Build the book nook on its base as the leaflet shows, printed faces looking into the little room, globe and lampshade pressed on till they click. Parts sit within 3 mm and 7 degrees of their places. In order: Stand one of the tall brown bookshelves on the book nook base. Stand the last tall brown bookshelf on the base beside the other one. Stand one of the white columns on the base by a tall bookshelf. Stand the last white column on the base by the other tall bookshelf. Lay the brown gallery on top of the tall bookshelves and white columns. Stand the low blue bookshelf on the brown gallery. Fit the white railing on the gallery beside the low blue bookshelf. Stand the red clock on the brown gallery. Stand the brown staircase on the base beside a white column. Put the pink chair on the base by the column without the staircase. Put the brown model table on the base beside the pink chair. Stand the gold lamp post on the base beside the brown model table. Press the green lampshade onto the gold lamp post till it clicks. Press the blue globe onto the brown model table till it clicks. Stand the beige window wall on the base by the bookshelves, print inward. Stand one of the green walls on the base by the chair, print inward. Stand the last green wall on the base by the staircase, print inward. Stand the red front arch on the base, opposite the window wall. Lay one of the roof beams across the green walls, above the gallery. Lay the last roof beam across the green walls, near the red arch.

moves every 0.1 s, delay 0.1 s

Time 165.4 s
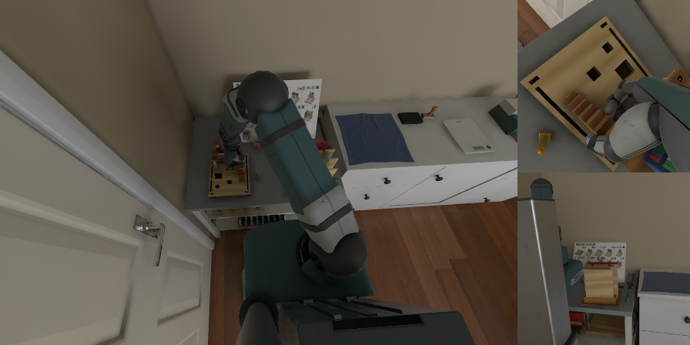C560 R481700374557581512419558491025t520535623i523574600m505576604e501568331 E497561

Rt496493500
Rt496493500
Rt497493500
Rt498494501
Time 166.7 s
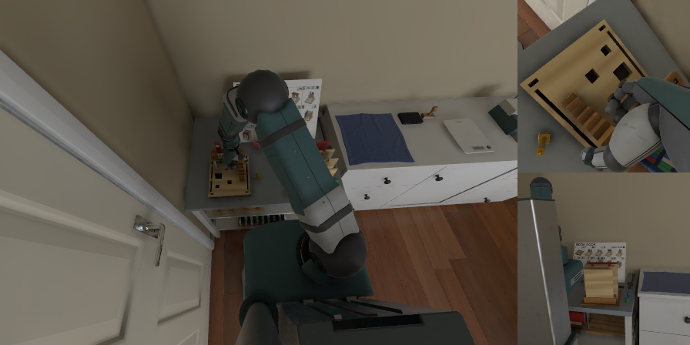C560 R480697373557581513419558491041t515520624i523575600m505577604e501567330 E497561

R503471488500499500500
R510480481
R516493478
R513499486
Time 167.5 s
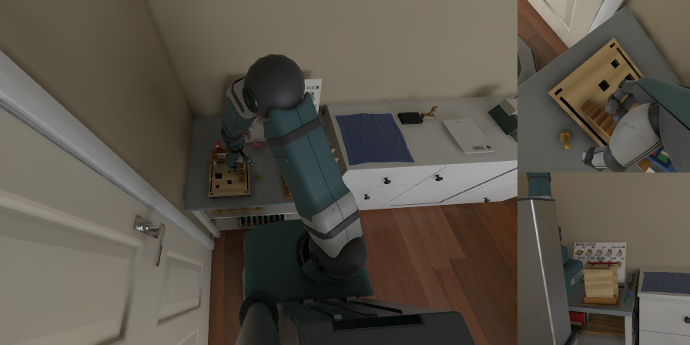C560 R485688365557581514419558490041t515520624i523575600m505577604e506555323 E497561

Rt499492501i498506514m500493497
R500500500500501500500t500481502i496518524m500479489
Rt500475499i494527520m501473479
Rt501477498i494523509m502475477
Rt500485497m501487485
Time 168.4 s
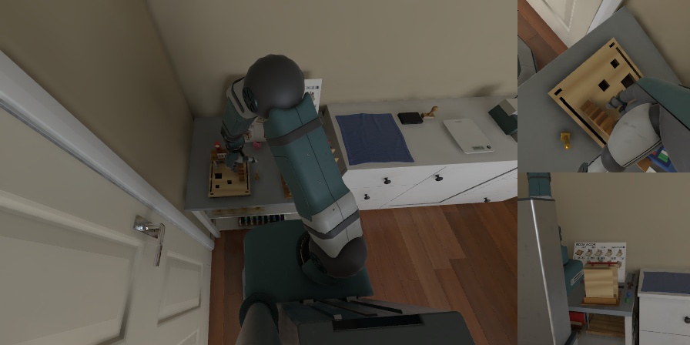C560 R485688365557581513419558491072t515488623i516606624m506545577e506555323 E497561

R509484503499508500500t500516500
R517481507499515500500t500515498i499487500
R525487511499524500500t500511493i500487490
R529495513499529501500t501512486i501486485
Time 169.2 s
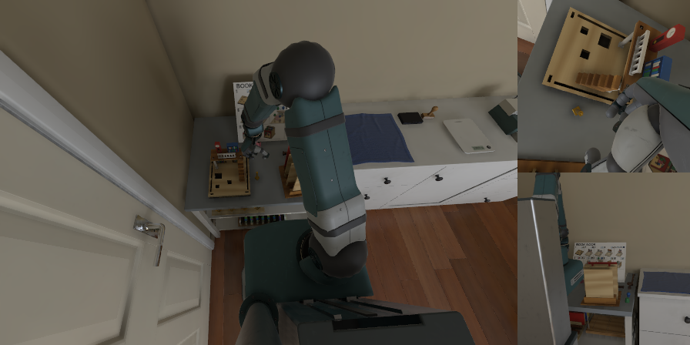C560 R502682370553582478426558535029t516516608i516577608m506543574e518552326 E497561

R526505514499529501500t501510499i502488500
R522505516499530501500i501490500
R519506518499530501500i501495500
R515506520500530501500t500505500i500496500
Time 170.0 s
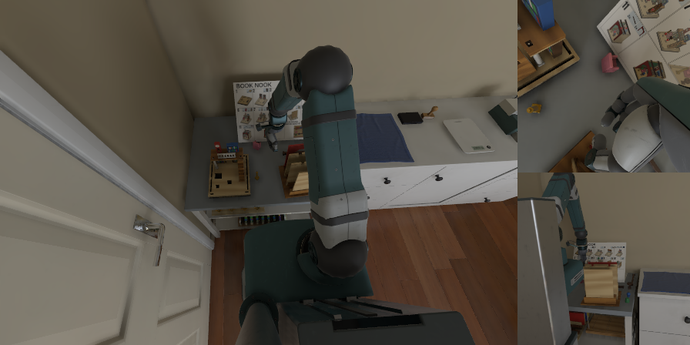C560 R515687385513581443482559579006t517530606i519559607m506543574e528560337 E497561

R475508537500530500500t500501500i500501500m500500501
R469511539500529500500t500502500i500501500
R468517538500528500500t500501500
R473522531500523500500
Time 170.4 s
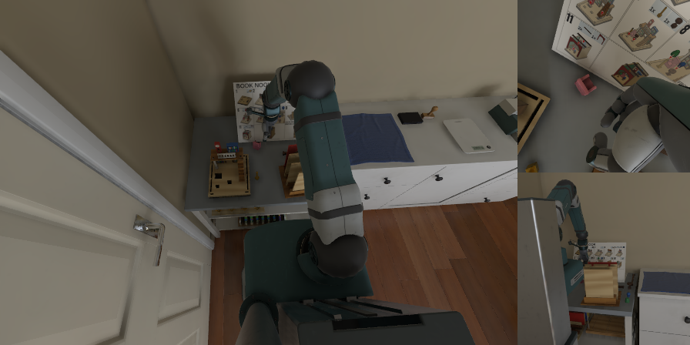C560 R505691401486580442518560578003t517533606i519559607m506544574e525572344 E497561

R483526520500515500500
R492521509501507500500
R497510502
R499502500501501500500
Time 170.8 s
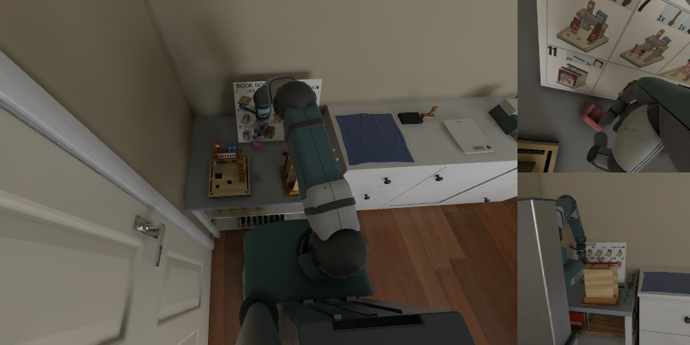C560 R496700410473580446536561571002t517534606i518559608m506544574e521587349 E497561

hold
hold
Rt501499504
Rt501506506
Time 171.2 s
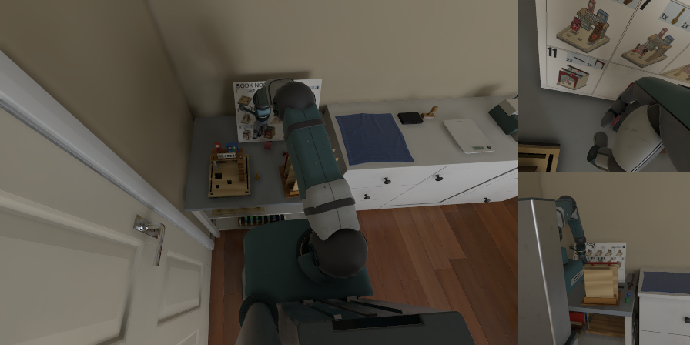C560 R496701411472580447537560571002t517534606i518559608m506544574e521587349 E497561

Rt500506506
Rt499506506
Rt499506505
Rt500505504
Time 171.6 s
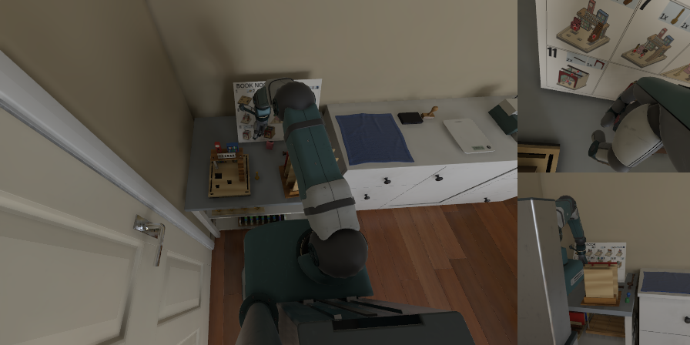C560 R496701411472580447537560571000t518539613i518559608m506544574e521587349 E497561

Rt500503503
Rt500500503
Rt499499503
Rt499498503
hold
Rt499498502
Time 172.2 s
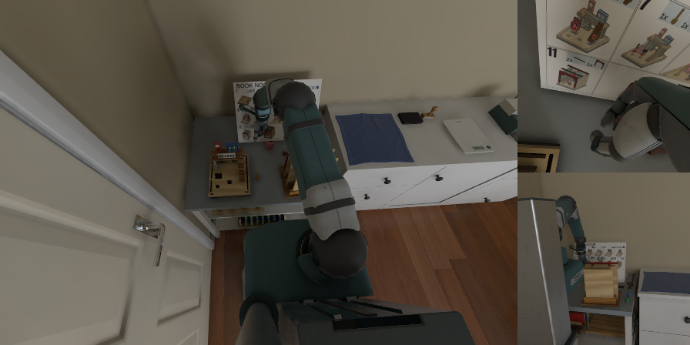C560 R496701411472580447537560571000t517541621i518559608m506544574e521587349 E497561

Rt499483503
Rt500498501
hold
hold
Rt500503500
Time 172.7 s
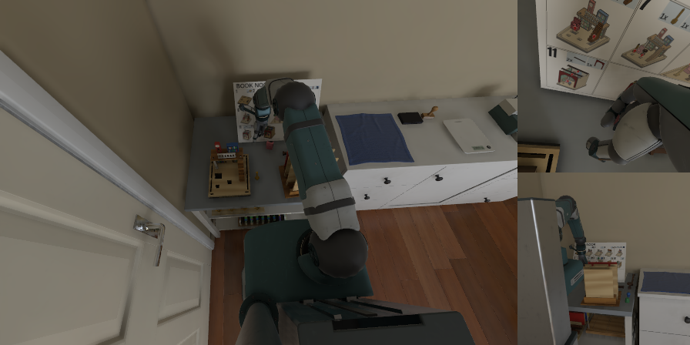C560 R496701411472580447537560571001t516535623i518559608m506544574e521587349 E497561

hold
hold
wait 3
R509493500500497500500
R519488500500494500500t500499500
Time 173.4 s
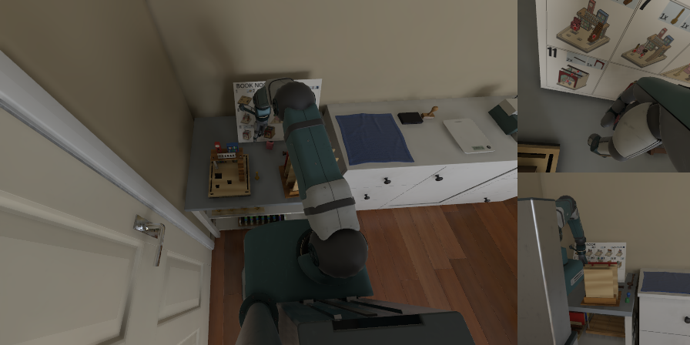C560 R496701411473580446536560571000t516538623i518559608m506544574e521587349 E497561

R530491500500491500500
R536498501500489500500
R531506501500490500500
R521511501500493500500
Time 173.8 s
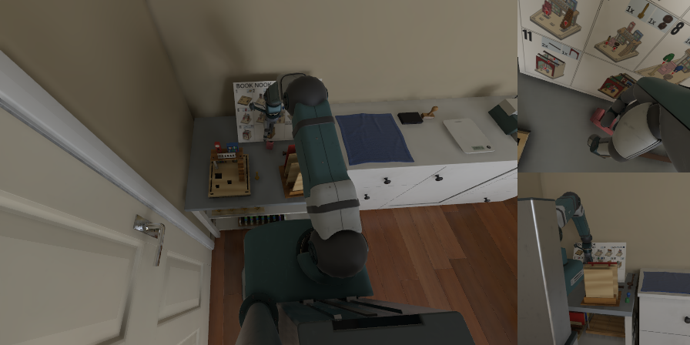C560 R510698411480580444526560576000t516537623i518559608m506544574e527583349 E497561

R510509500500496500500
R503503500
R501500500
hold
Rt500485501
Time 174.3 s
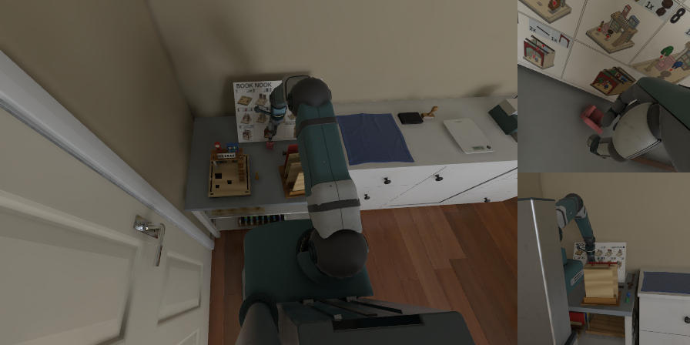C560 R514701411483580443522560577000t516537623i518559608m506544574e530585350 E497561

Rt499497501
Rt500503500
hold
Rt500505500
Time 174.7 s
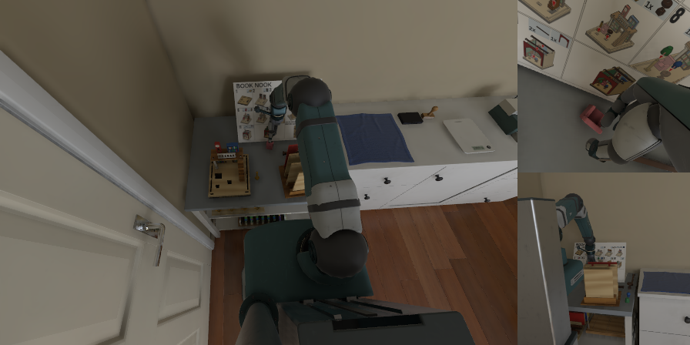C560 R514701411483580443522560577002t516534624i518559608m506544574e530585350 E497561

hold
hold
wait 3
R500511498500501500500t500499500
R501522497
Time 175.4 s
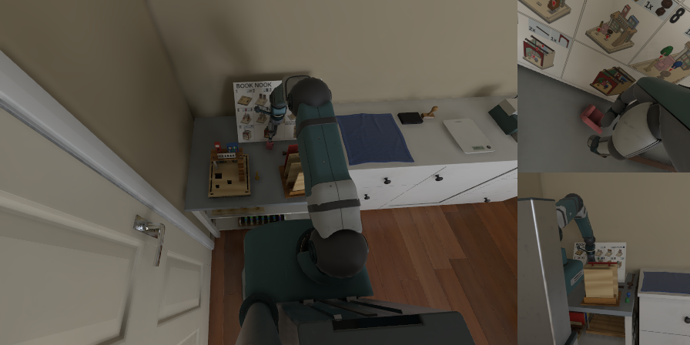C560 R514701411483580443522560577000t515537624i518559608m506544574e530585350 E497561

R501523498499501500500
R500517499500501500500
R499511498
R499506497t501500500
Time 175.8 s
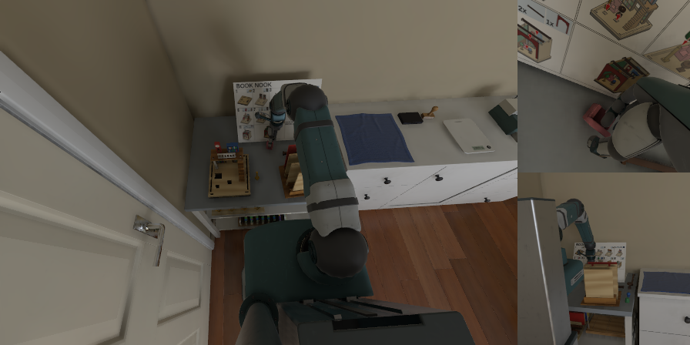C560 R514710410482580443524560576001t515536624i518559608m506544574e529591352 E497561

R500503498
hold
hold
hold
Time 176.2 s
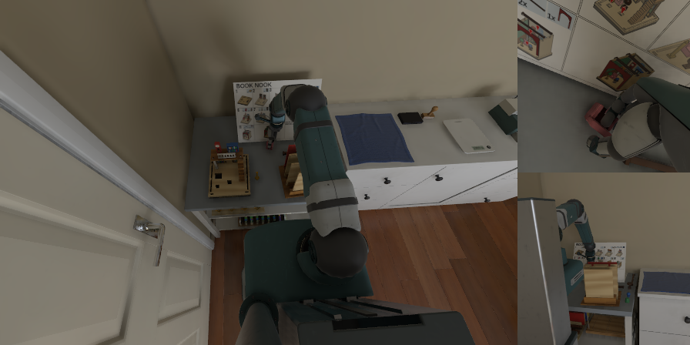C560 R514711409482580443524560576001t516536624i518559608m506544574e529592352 E497561

Rt500496500
Rt501502499
Rt502508498
Rt502508498
Rt502508498
Rt501508498
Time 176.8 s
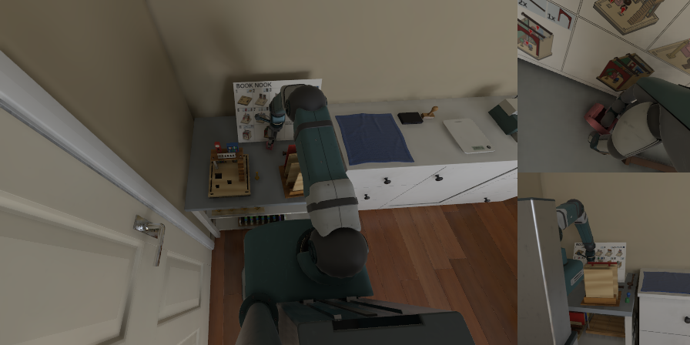C560 R514711409482580443524560576000t518541622i518559608m506544574e529591352 E497561

Rt502508498
hold
Rt501506498
hold
Rt500505498
hold
R500500500
R500497500
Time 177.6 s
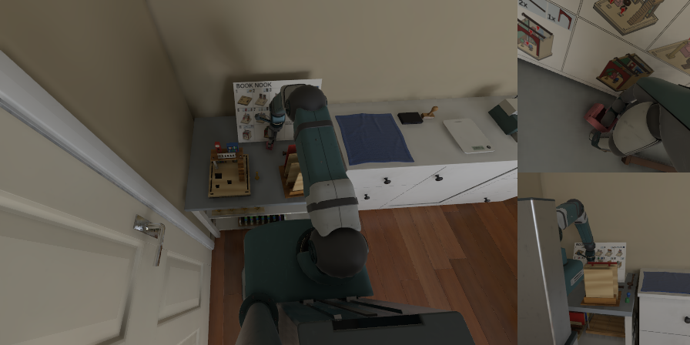C560 R514711409482580443524560577000t518544622i518560608m506544574e529591352 E497561

R500493500
R500489500
R500488500
R500491500
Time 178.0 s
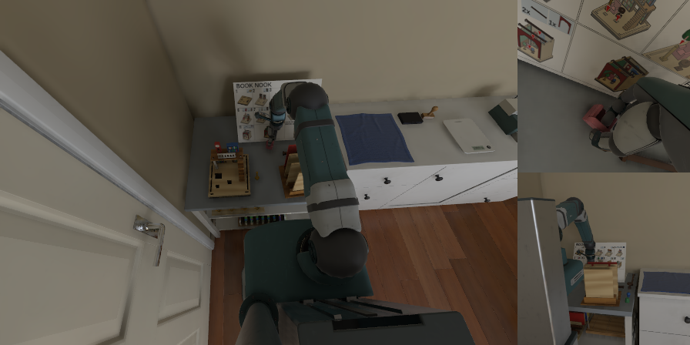C560 R514708409482580443524560577000t518544622i518561608m506544574e529589352 E497561

hold
hold
hold
R500490496500497500500
R500480490500493500500
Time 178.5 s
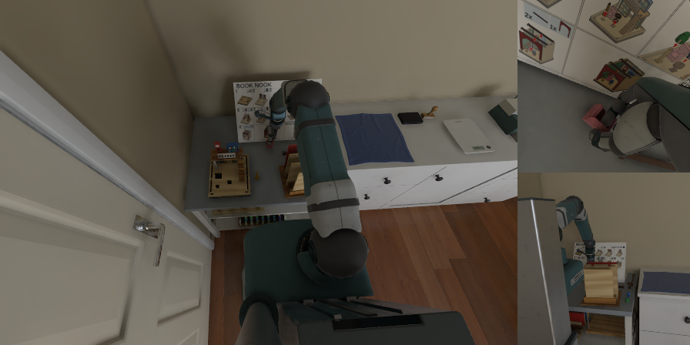C560 R514706409482580443524560576000t518544622i518561608m506544574e529588351 E497561

R501478477499485500500
R501482465499476500500
R501488458499471500500
R501494455499469500500
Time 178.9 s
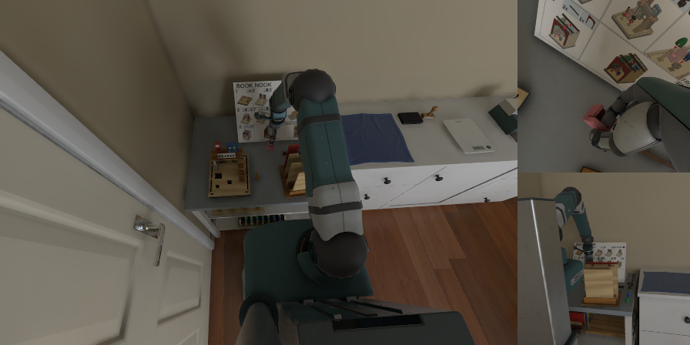C560 R515698400495580440506560580000t518544622i518561608m506544574e529576346 E497561

R501497455499468500500
R501497456498468500500
R500497456498468500500
R500498457499468500500
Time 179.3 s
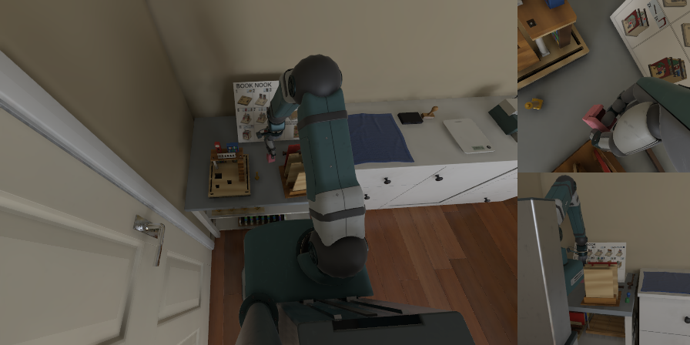C560 R516696380524579444468561573000t518544622i518561608m506544574e527565340 E497561

R498498460499468500500
R496498464498468500500
R493498470498469500500
R490498475499469500500
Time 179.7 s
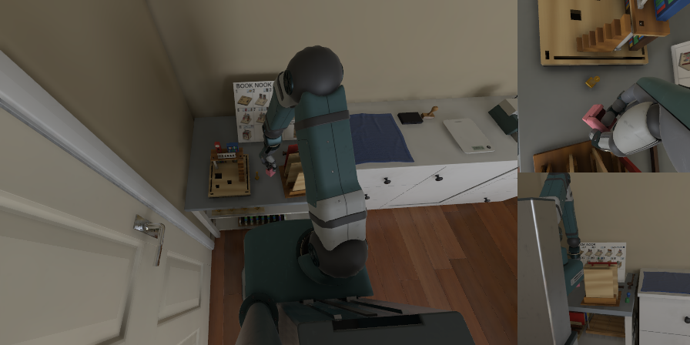C560 R516695363548579461438561548000t518544622i518561608m506544574e523558333 E497561

R487498481499468500500
R484498485499468500500
R480499489499469500500
R478498493499469500500
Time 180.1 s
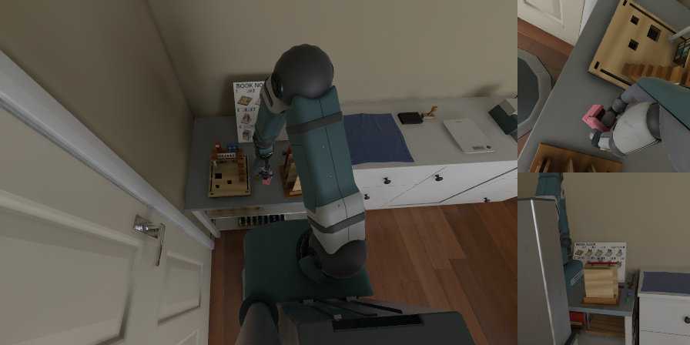C560 R511694355560579487422561513000t518544622i518561608m506544574e517555328 E497561

R475498497498468500500
R472498501499469500500
R469499505499469501500
R466498508499468501500
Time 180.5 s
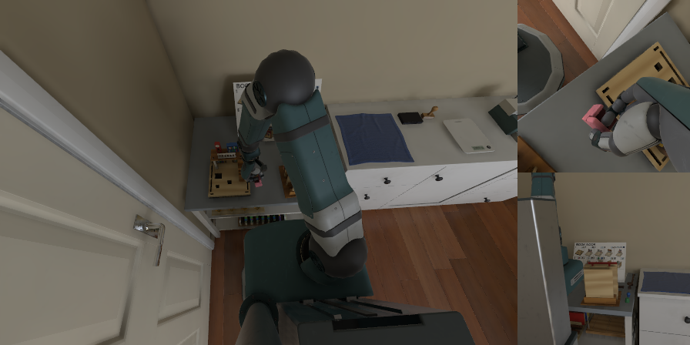C560 R500693355559579515425561474000t518544622i518561608m506544574e509555325 E497561

R463498510499468501500
R462498512499469501500
R461498513499469501500
R460499513498468501500
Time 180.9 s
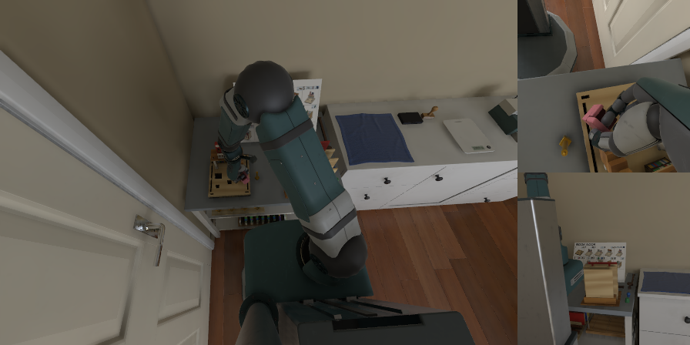C560 R483693360545580539445560441000t518544622i518561608m506544574e501558322 E497561

R459498513498468501500
R458499513499469501500
R459502513499469501500
R461505512499471501500
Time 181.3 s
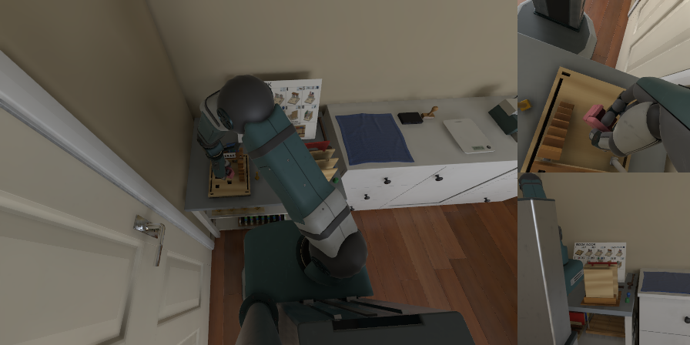C560 R464692366521582554479558421000t518544622i518561608m506544574e493564321 E497561

R469512510499477501500
R477518507499483501500
R488519504500491501500
R496517502500497501500
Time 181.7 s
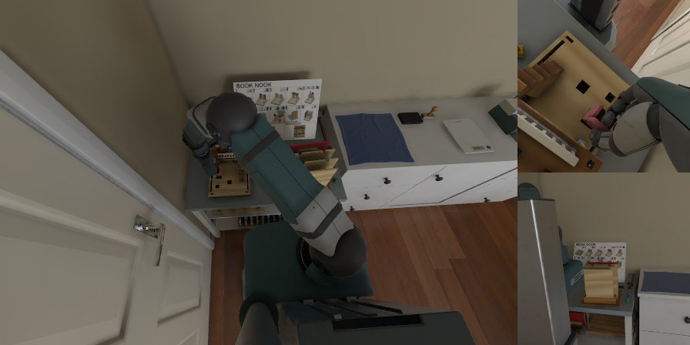C560 R449697370500583556508556417000t518544622i518561608m506544574e486573323 E497561

R499510501
hold
R501500499
hold
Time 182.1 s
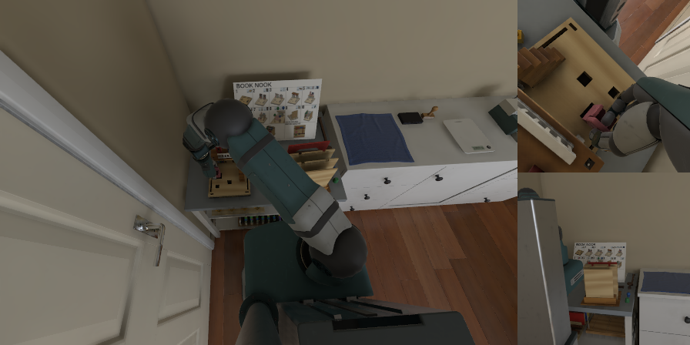C560 R448702371499583556510556418000t518544622i518561608m506544574e485577324 E497561

hold
R501501500
R503503500500499500500
R503503500
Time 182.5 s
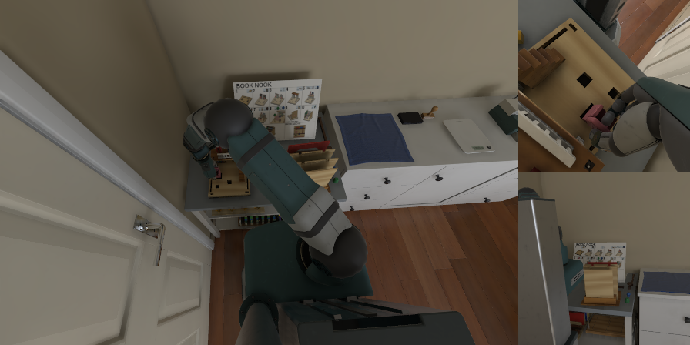C560 R448702371498583556510556418000t518544622i518561608m506544574e485577324 E497561

R502503500
R501503500
R500503500
R500502499
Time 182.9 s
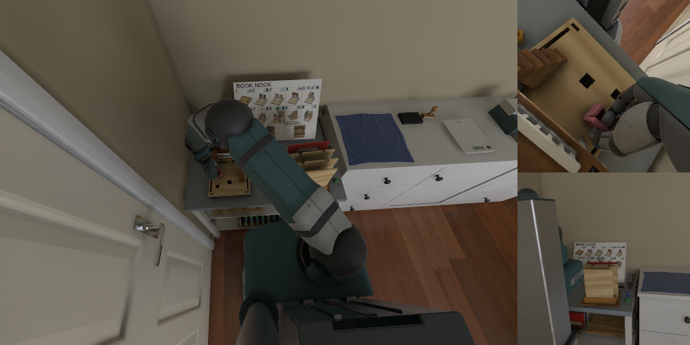C560 R449704370498583556511556418000t518544622i518561608m506544574e485578324 E497561

R500502498
R500503499
R500505500
hold
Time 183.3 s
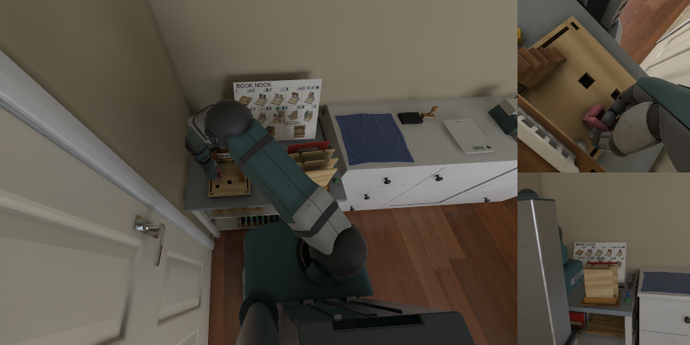C560 R449705370498583556511556418000t518544622i518561608m506544574e485578324 E497561

R501501500
hold
R500500500
hold
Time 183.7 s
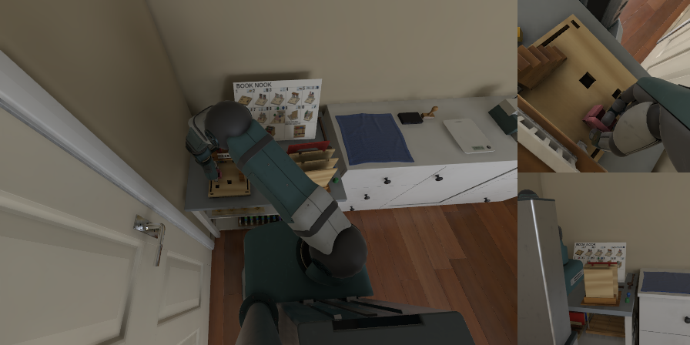C560 R449706370498583556511556418000t518544622i518561608m506544574e484579325 E497561

R500502500
R501504501
R501505502
R501504502
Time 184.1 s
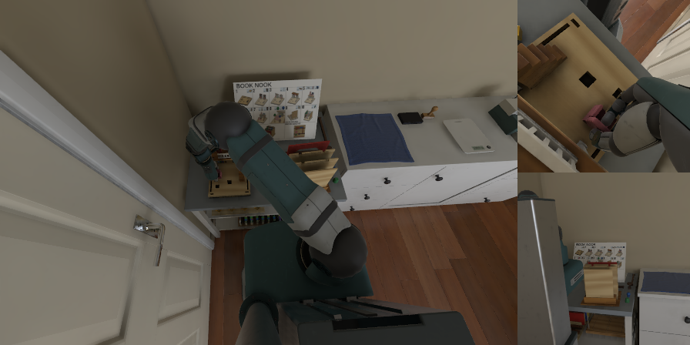C560 R449707370498583556511556418000t518544622i518561608m506544574e484580325 E497561

R501503501
hold
hold
hold
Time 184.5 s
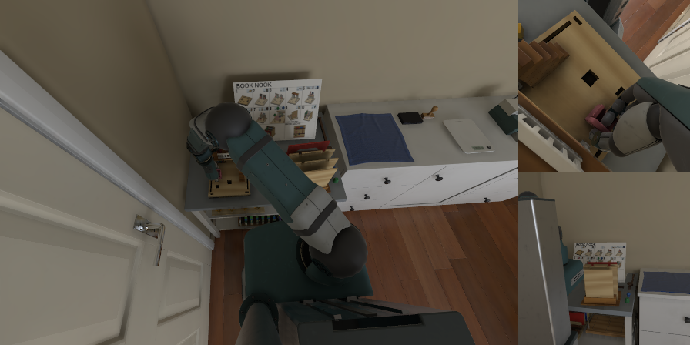C560 R449708371498583556511556418000t518544622i518561608m506543574e484581326 E497561

Rt503496500i500499500
Ri500499500
Rt504497500i500501500
Rt503496500i500501500
Rt501494501
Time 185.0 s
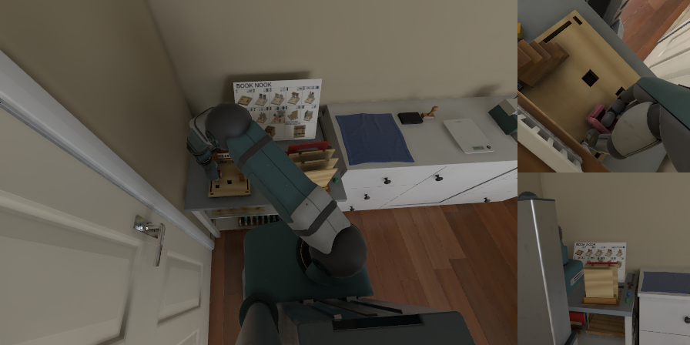C560 R449708371498583556511556418000t521540622i518561608m506543574e484581326 E497561

Rt498495501
Rt498496501
Rt498497500
Rt499496500
Rt499497500
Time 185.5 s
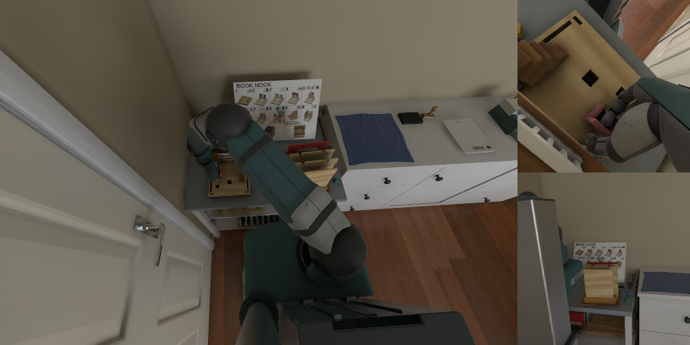C560 R449708371498583556511556418003t521534623i518561608m506543574e484581326 E497561

Rt499499500
hold
R500500499t496499501
R499499496
R499498494500499500500
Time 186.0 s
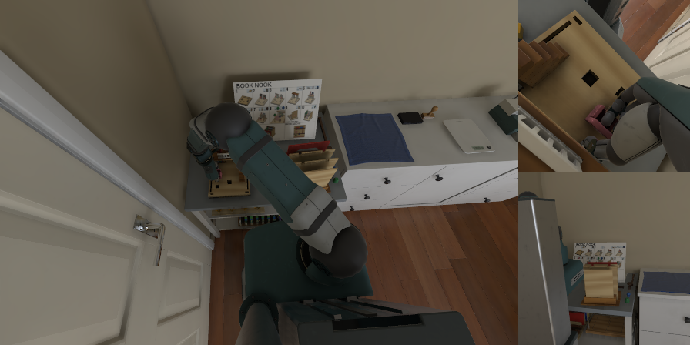C560 R449708371498583556511556418005t519532623i518561608m506543574e484581325 E497561

R499494496
R500490498
R500485497
R501482494500499500500
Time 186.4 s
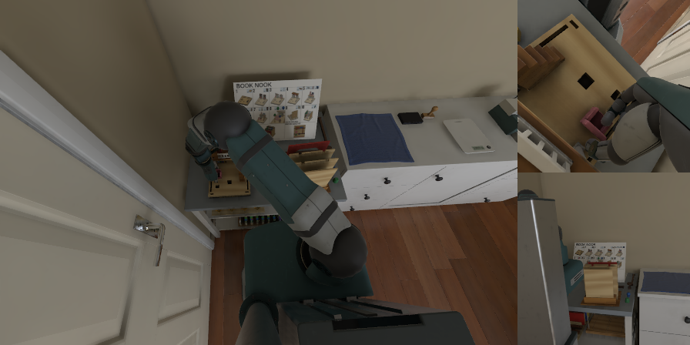C560 R449706369497583556512556418006t516531624i518561608m506543574e484578324 E497561

R503479486500498500500
R506476481500498500500
R514470486500500500500
R520467493500502500500
